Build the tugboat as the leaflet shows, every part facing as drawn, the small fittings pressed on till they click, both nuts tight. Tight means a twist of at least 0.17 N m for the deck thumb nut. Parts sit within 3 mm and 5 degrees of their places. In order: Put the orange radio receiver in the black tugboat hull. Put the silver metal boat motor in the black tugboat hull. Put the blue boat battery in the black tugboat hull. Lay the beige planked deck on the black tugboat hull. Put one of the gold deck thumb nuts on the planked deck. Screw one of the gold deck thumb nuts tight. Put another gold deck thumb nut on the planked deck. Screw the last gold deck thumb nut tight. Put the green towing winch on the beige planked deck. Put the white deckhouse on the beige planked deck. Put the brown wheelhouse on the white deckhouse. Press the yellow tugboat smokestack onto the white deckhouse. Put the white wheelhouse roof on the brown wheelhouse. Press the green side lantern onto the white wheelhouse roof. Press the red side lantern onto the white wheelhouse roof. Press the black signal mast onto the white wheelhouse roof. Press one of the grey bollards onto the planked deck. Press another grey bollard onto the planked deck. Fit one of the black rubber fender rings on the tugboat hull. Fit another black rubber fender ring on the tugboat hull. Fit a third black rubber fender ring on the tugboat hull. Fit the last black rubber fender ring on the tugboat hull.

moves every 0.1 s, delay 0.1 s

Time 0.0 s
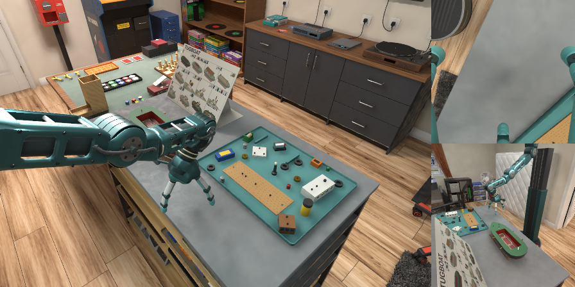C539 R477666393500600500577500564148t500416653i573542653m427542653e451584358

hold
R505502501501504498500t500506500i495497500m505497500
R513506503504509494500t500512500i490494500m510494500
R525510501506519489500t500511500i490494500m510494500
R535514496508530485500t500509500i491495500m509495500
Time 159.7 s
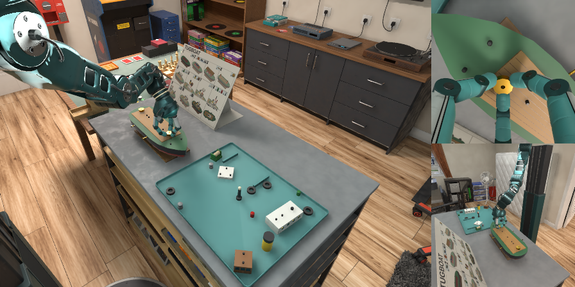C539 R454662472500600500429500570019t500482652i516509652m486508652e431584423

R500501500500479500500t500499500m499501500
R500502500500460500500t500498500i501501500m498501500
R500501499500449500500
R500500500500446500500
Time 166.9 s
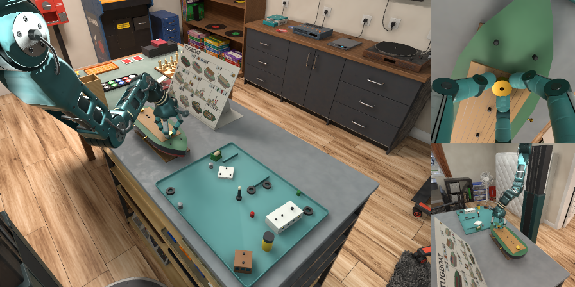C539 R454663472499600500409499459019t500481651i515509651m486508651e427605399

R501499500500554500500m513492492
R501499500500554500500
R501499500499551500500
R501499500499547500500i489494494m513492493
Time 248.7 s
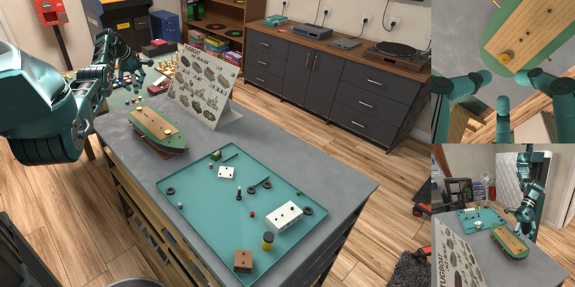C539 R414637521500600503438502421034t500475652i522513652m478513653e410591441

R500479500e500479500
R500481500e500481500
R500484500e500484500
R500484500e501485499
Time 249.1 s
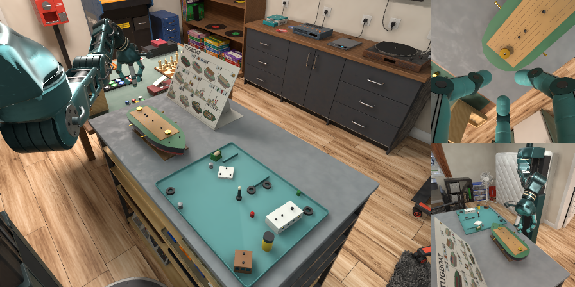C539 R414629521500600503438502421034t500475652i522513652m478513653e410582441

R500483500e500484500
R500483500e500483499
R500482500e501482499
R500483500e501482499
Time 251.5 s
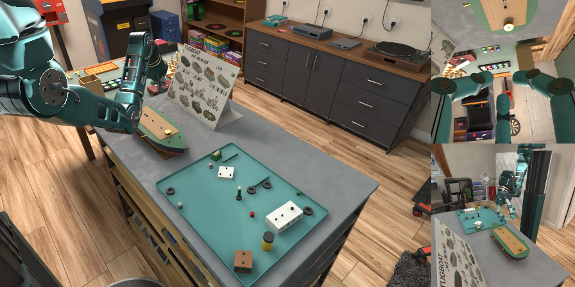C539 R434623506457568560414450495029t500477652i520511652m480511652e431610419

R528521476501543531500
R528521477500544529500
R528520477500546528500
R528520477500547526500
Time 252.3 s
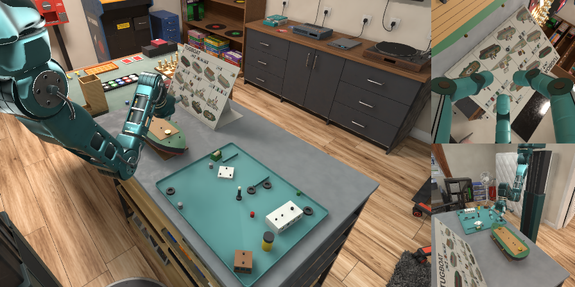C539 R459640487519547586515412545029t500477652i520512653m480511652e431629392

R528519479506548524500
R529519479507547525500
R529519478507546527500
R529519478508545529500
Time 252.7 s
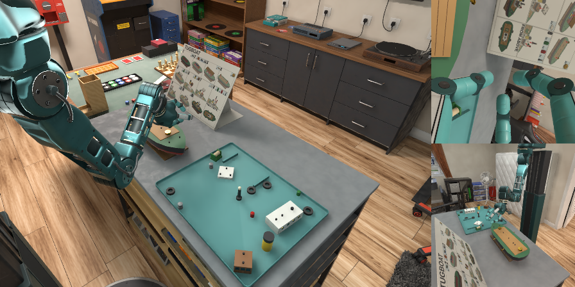C539 R471648477555554564564424508029t500477652i520512653m480511652e430632386

R530518479507544530500
R531517480506543531500
R531517480505541533500
R531518480503540535500
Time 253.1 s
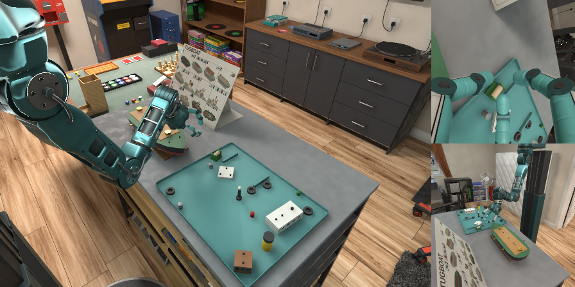C539 R484656468558575533579459455029t500477652i520512653m480511652e434631386

R532518479500539536500
R531518480498538536500
R528519482495536534500
R521518487494530529500
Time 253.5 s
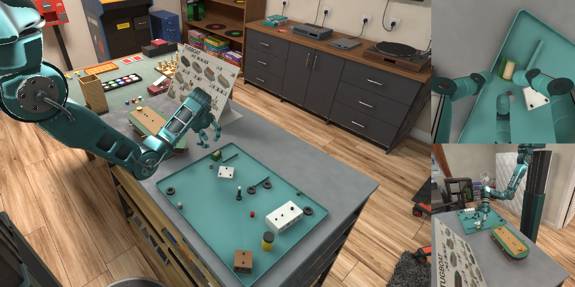C539 R496664458524597509553495415029t500477652i520512653m480511652e447626390

R511516494496520519500
R503513498498510510500
R499507499499504504500
hold
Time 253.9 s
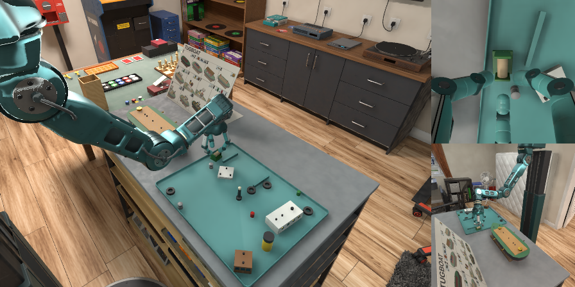C539 R499671456500600500530500405029t500477652i520512653m480511652e457620393

hold
hold
R501508500500499499500
R502515500
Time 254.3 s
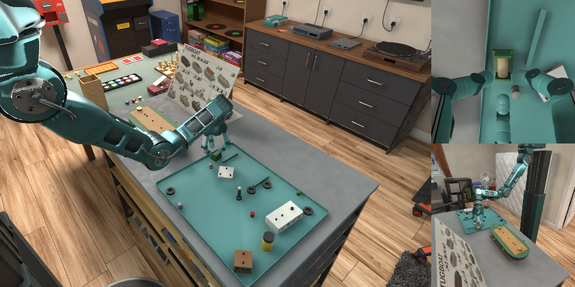C539 R499672455500600500530500405029t500477652i520512653m480511652e457620393

R501518500
R501516500
R500511500
hold
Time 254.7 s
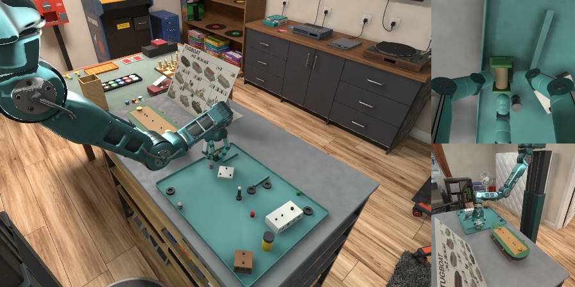C539 R500678455500600500531500405029t500477652i520512653m480511652e457620393

hold
Rt500503500i497499500m502499500
Rt500505500i496497500m504498500
Rt500505500m504497500
Rt500505500i495497500m504497500
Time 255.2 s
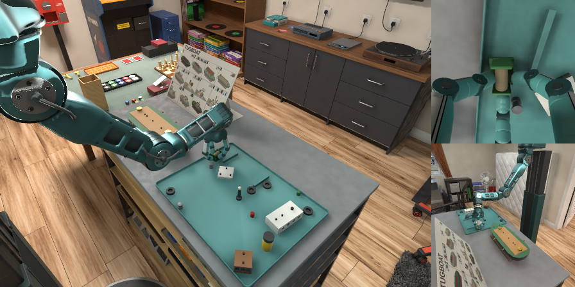C539 R500679455500600500531500405023t500480652i518510653m482510653e457620393

Rt500505500i495497500m505497500
Rt500503499i496498498m504498498
Rt500507496i491495494m509495495
Rt500511493i485491490m514492491
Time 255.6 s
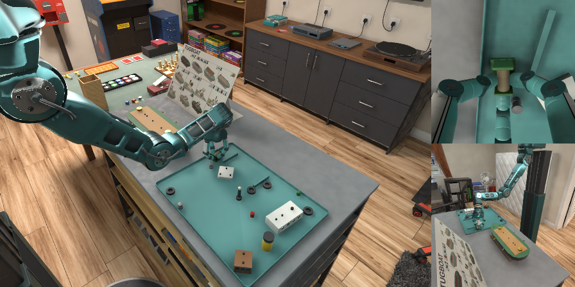C539 R500678455500600500531500405016t500484653i515509653m486508652e457620393

Rt500512494i484491491m514492492
Rt500507497i490494495m508495496
Rt500507497
Rm507496496
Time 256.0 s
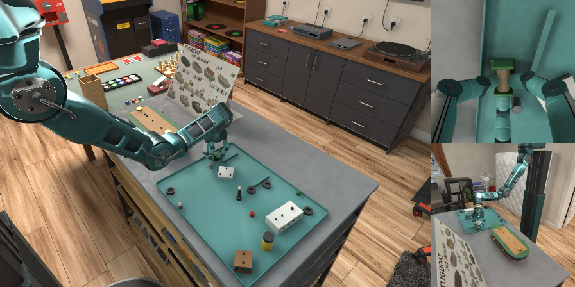C539 R500679455500600500531500405014t500484652i514508652m488507651e457620393

hold
R500499500
R500493500
R500484500
R500468501
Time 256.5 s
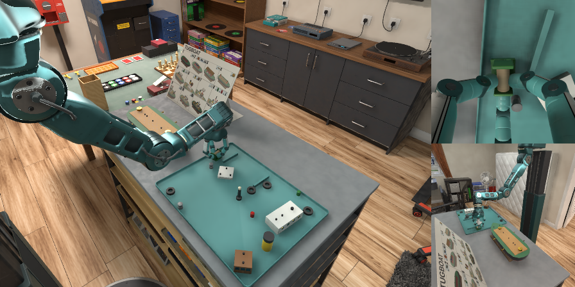C539 R500677455500600500530500405014t500484652i514508652m488507651e457620393

R497455502500501500500
R484454511500502499500t500508496i489493494m508495496
R469462520500503499500t500510495i488492493m509494495
R456475529500503500500t500511495i486491492m511493494
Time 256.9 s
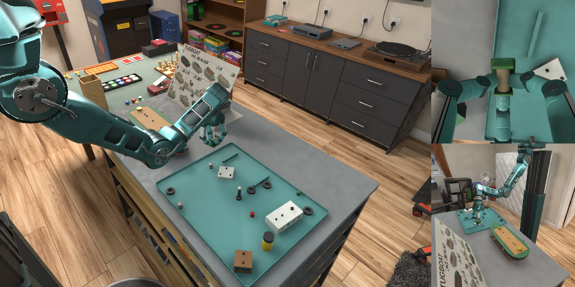C539 R495660458501600501529500404014t500484652i514508652m488507651e457619394

R449486533500503500500t500510495i488492493m509494495
R447492535500502500500t500508497i490493495m507496497
R447492534500502500500i490493495
R448491534501502500500i490493495
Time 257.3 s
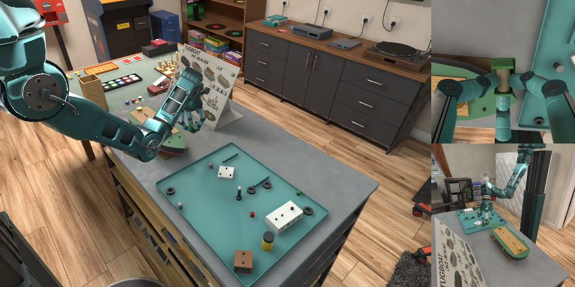C539 R475654472502600501525500403014t500485652i514508652m488507651e448620401

R447491534501503500500t500508496i490493494
R447491535i490492494
R447491535501502500500i490492494
R447491534501502499500i491492494
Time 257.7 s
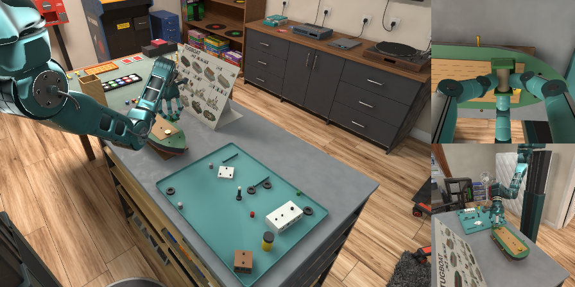C539 R453650487502600501522501402014t500485652i514508652m488507651e438617409

R447491534501503499500i491492494
R447491534501503500500i490492494m507495496
R450494533501502500500i490492494
R460508526501502500500t500510495i488491493m509494495
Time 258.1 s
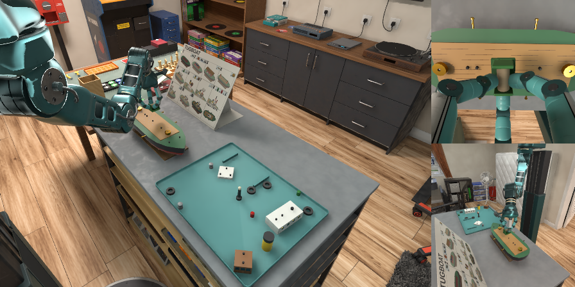C539 R431646502503600501518501402013t500485652i514508652m488507651e427610419

R472522518501502500500t500511494i487490492m510494494
R486526509501502500500t500512494i486489491m511493494
R496520503i486489491
R501512499i486489491
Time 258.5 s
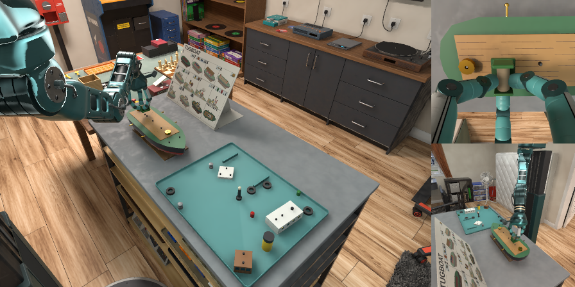C539 R421654509503600502515501401013t500485651i514508652m488507651e420604425

Rt500507496i491492494m506496497
Ri491492494m505496497
Ri491491494
Ri491491494
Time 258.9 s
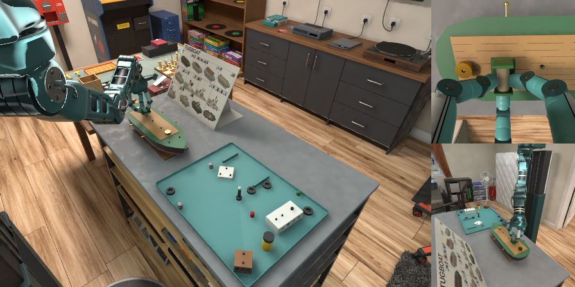C539 R421656508503600502515502401013t500485651i514508652m488507651e420605424

R500503500501500499500i491491495
R500505500501500498500t500508496i491491494
R500507499501500498500i491491494
R500507499i491491494
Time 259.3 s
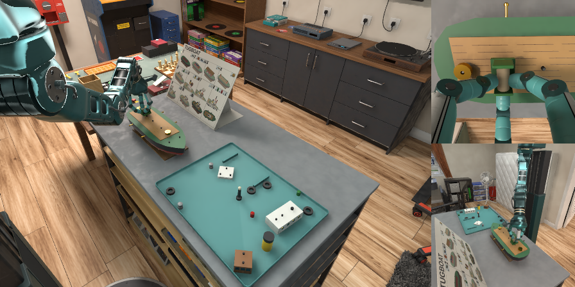C539 R421657508505600503515503401013t500485651i514508652m488507651e420606423

R500507499i491491494
R500506500i491491494m505496497
Ri491491494
Ri491491494
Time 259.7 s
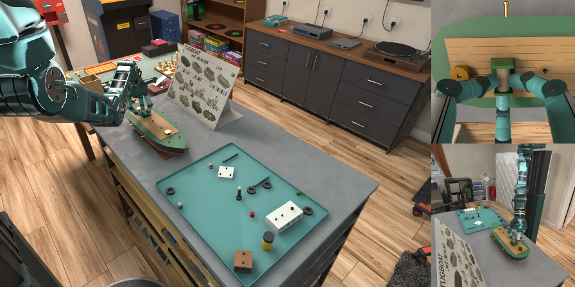C539 R421660508505600504515503401013t500485651i514508651m488507651e420606423

Ri491491494
Ri491491494
Rt500506497i493493496m504497498
Rt500502499i498498499m501499499
Rt500499500i501500500m499500500
Rt500499500i501501500m499501500
Rt500498500i501501500m498501500
Rt500498500i502501500m498501500
Rt500494500i505503500m494504500
Rt500492501i507504500m492504501
Rm493504501
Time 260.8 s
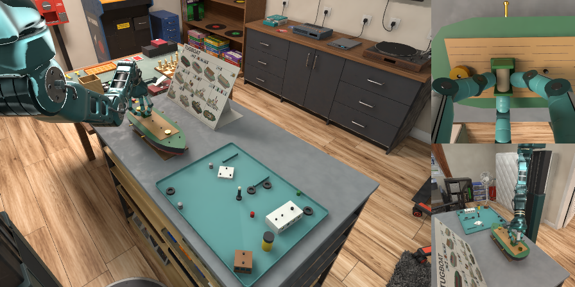C539 R421660508505600504515503401024t500479652i518510652m484510651e420606423

R500500500
R500499500
R500492500m498501500
R501483499t500497500i503502500m497502500
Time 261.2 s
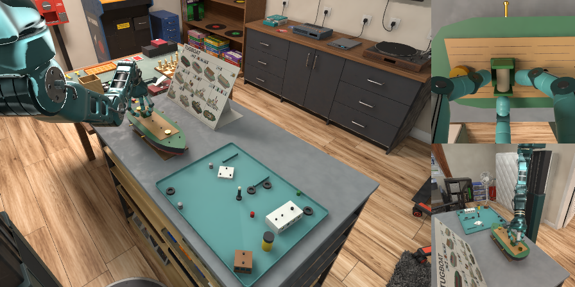C539 R421660508505600504515503401035t500474652i523513652m478513652e420606423

R506475495500502499500t500491500i507504500m492505500
R515473487500505499500t500486500i512507500m488507500
R530483474500507500500t500484500i514508500m485508500
R544497462499509500500
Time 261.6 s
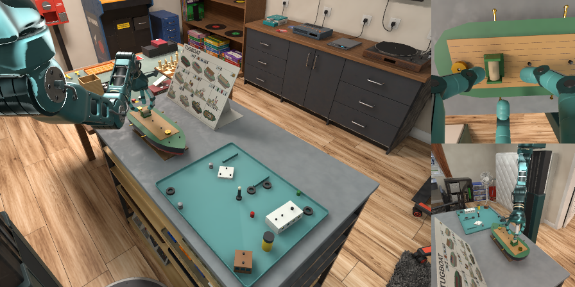C539 R427650503506600504510504401060t500461653i533519652m467519652e422610419

R551505456499510500500
R552506455499511500500
R551506455499512501500
R551507455499513501500
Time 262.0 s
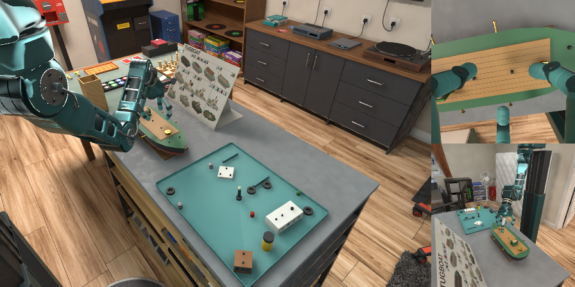C539 R445651487506600503496503400073t500455652i539522652m461523652e428619409

R551507456499513501500
R551506456499513502500
R551506456499512502500
R552506456499512501500
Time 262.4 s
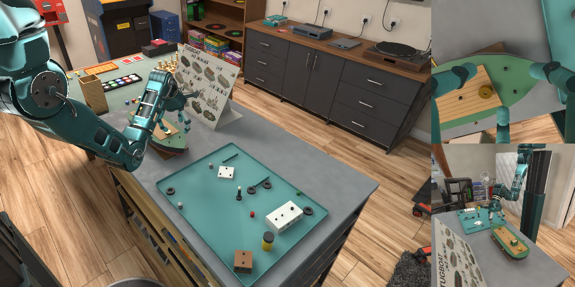C539 R469654465503600502476502403073t500455652i539522652m461523652e437627394

R551506456499511500500
R550505456499511500500
R550505456499511500500
R551505456500512500500
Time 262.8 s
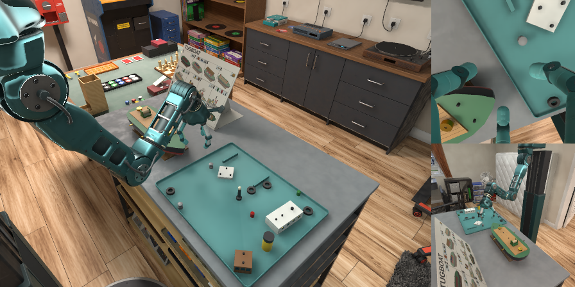C539 R490656447503600501460502408073t500455652i539522652m461523652e443629385

R551506456500512500500
R550506456499511500500
R550505457499511500500
R551505457500511500500
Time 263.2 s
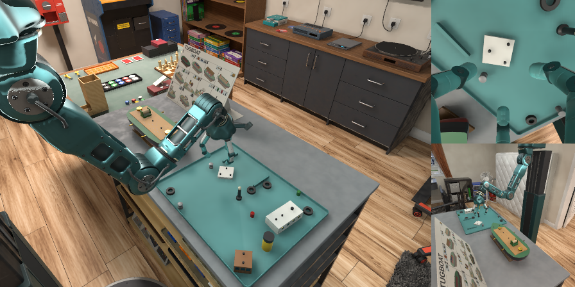C539 R508659430502600500447501415073t500455652i539522652m461523652e449629380

R551505456500512500500
R551506455500512500500
R550505456499511500500
R550505456499511500500
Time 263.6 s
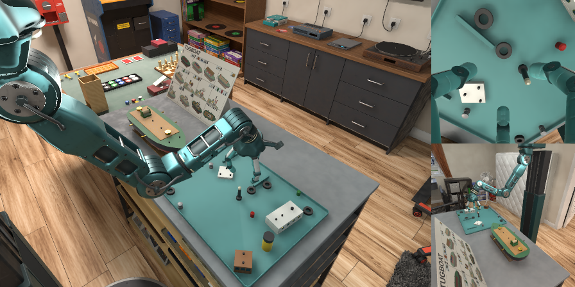C539 R529661412501600500434501425073t500455652i539522652m461523652e458626374

R550505457500511500500
R550505457500511500500
R548506459500511500500
R542507463500510500500
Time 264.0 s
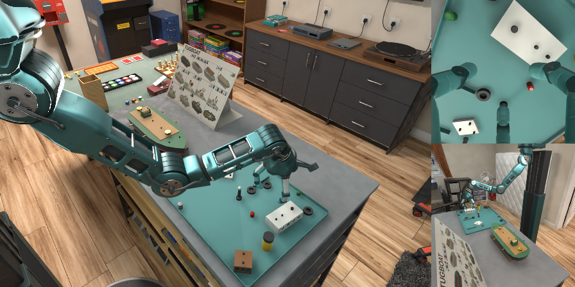C539 R552664391499600500421499438073t500455652i539522652m461523652e475617368

R526512477500507499500
R510515492500504499500
R501512500
R499504502
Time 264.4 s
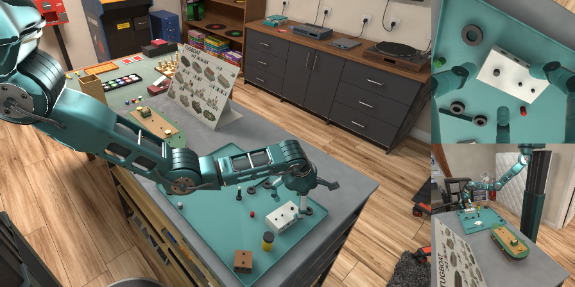C539 R559668385499600500417499444073t500455652i539522652m461523652e479613365

hold
hold
R500505500
R500510500
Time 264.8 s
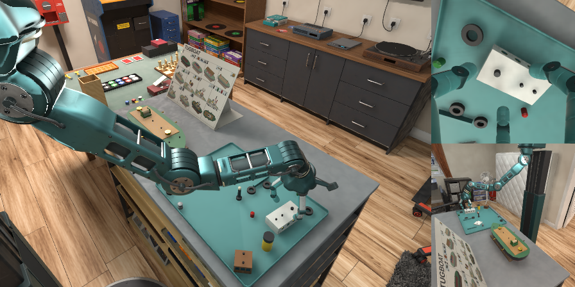C539 R559669385500600500417500444073t500455652i539522652m461523652e479613365

R500516501
R500519501
R500518501
R500514500
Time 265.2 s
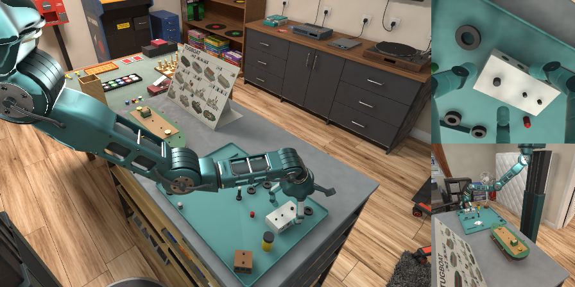C539 R559676385499600500417500444073t500455652i539522652m461523652e479613365

R500507500500501499500
hold
hold
Rt500503500i498499500m502499500
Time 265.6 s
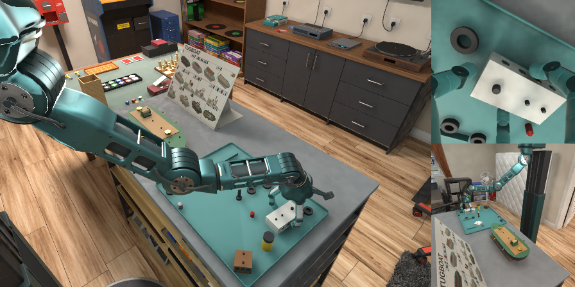C539 R559678385500600500417500445073t500455652i539522652m461523652e479613366

Rt500505500i496498500m504498500
Rt500505500
Rt500505500i496498500m504498500
Rt500505500i496498500m504498500
Rt500501500i500500501m504498500
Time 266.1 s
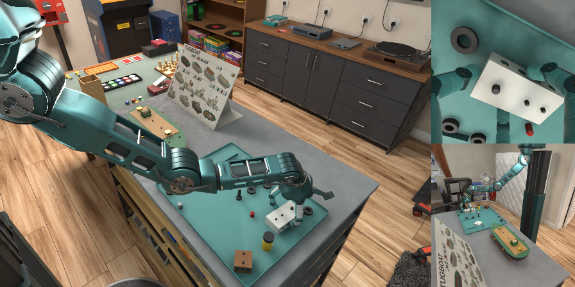C539 R559678385500600500417500445064t500460653i535520652m464521652e479613366

Rt500503499i496498499
Rt500508497i489494497m510494497
Rt500514496i483490494m516491495
Ri483490495m517490495
R500500500
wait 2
R500492500m516491495
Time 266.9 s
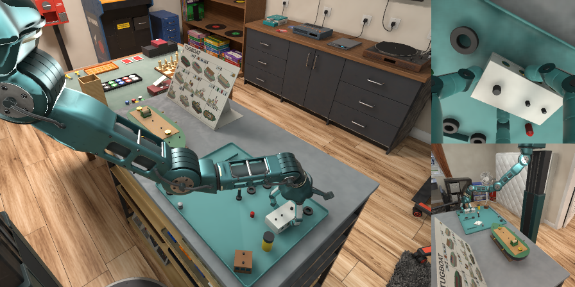C539 R559679385500600500417500445060t500463652i534519652m466519652e479613366

R499482501500498500500
R494469506500493500500
R486461513500487500500
R471469526500483500500
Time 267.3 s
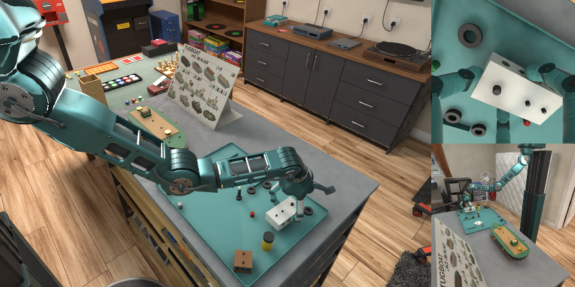C539 R558672386501600500419500441060t500463652i534519652m466519652e478614366

R457484537500482501500
R449493544500482501500
R449494545500483501500
R449494545500483501500
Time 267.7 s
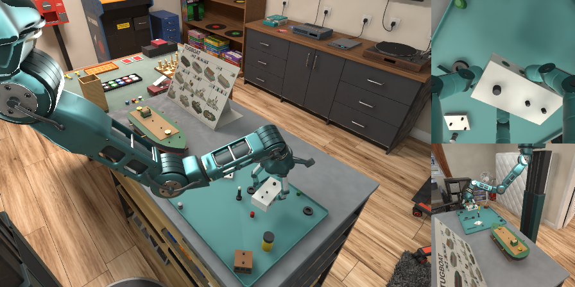C539 R543663400501600500436501423060t500463652i534519652m466519652e469621370

R449494544500482501500
R449494544500482501500
R449493544500482501500
R449493545500483501500
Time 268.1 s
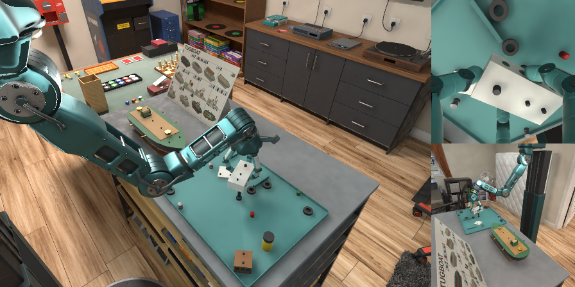C539 R522660418501600500457500410060t500463652i534519652m466519652e458626375

R450493545500483501500
R450494544500483501500
R450493543501483501500
R450493543501483501500
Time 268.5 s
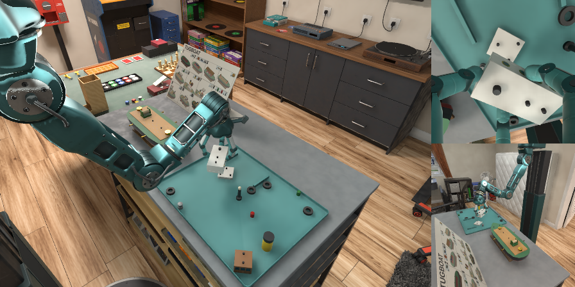C539 R501657437501600500481500402060t500463652i534519652m466519652e451627382

R451493544501483501500
R450493544500482501500
R450493543500482501500
R450493543501483500500
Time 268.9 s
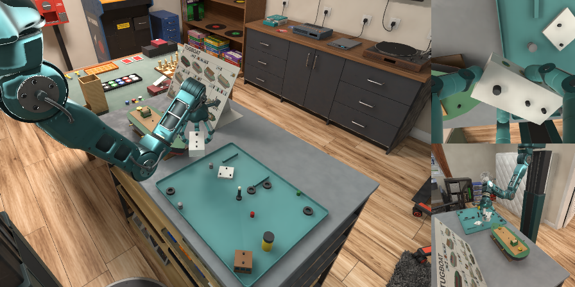C539 R480654455500600500506500400060t500463652i534519652m466519652e446626391

R450493544501483500500
R450493544500483501500i483492495m517492495
R451493544500483501500i483492495m517492495
R450493543501483501500i483492495m517492495
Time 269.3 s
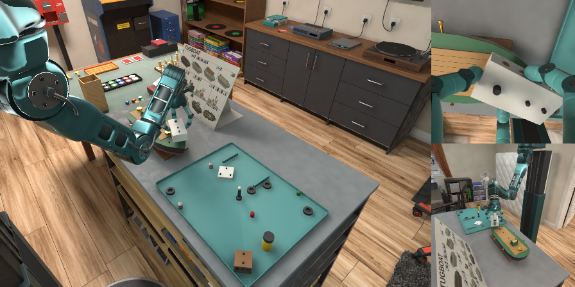C539 R460652474500600500530500405060t500463652i534519652m466519652e440621403

R451494542501483500500i483492495m517492495
R456500538501483500500i483492495m517492495
R464508532501484501500i483492495m517492495
R480514518501488501500i483492495m517492495
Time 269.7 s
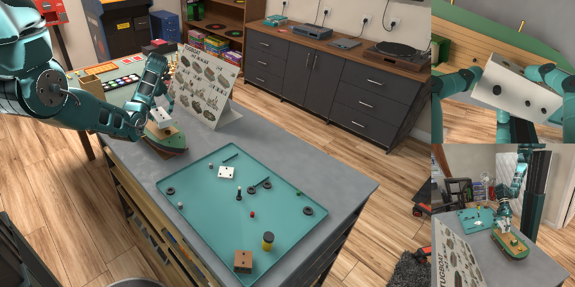C539 R440650492500600500553500415060t500463652i534519652m466519652e434612416

R494516506501493500500i483492495m517492495
R501512500i483492495m517492495
Ri483492495m517492495
Rt500511497i483492495m517492495
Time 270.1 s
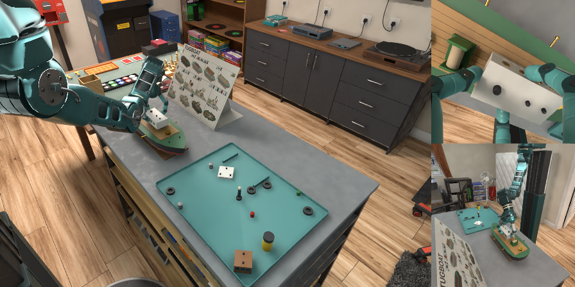C539 R435656497500600500563500422060t500463652i534519652m466519652e432609419

Ri483492495m517492495
Ri483492495m517492495
R501504499i483492495m517492495
R501507499i483492495m517492495
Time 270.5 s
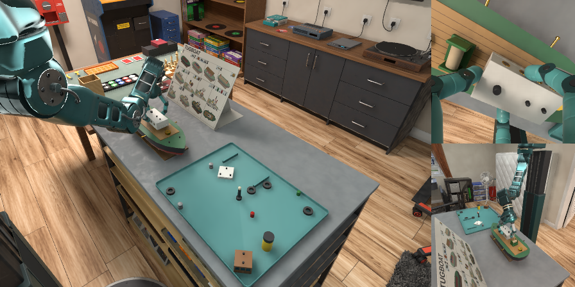C539 R435656497499600501563501422060t500463652i534519652m466519652e432609419

R500509499i483492495m517492495
R500508500i483492495m517493495
Ri483492495m517493495
R500502500i483492495m517493495
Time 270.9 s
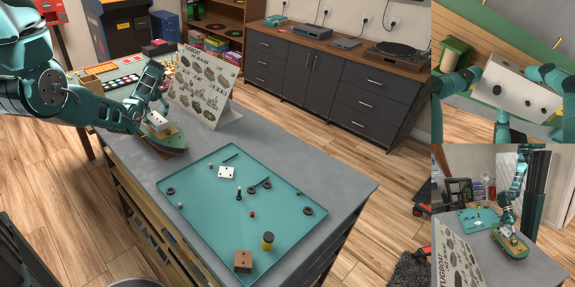C539 R435660496499600500563501422060t500463652i534519652m466519652e432610418

Ri483492495m517493495
Ri483492495m517493495
R500500500499499500500t500508498i487494497m513494497
Rt500503499i496498499m505498499
R500500500500500500500t500499500i501500500m499500500
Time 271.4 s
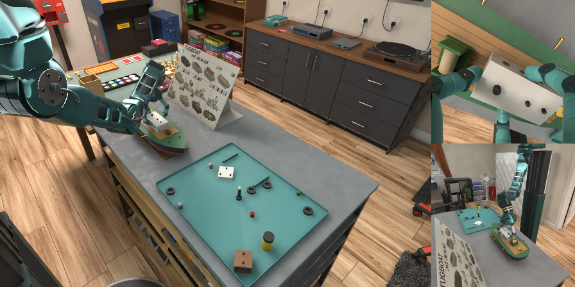C539 R435660496500600500563500423060t500463652i534519652m466520652e432609419

Rt500499500
Rt500498500i501501500m499501500
Rt500498500i502501500m498501500
Rt500493500i505503500m495503500
Rt500492500i507504500m493504500
